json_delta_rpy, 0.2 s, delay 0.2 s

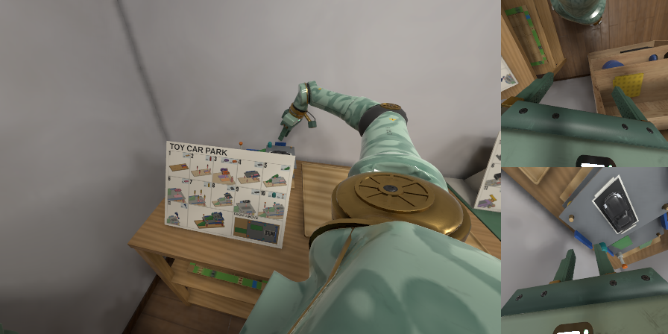R 425 -716 178, 35 -2 -94, 3 100 -1, 36. L 387 138 263, -1 -1 -100, -1 100 -1, 110. Base. Head -54 39. Camera 142 -70 544, 46 -63 -62, -81 -59 0

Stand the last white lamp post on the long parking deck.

{"right": {"position": {"x": 0.3, "y": 0.2, "z": 0.0}}, "left": {"position": {"x": 0.4, "y": 0.4, "z": -0.2}}, "base": {"forward": -5.8, "left": -3.6, "turn_left": -0.4}}
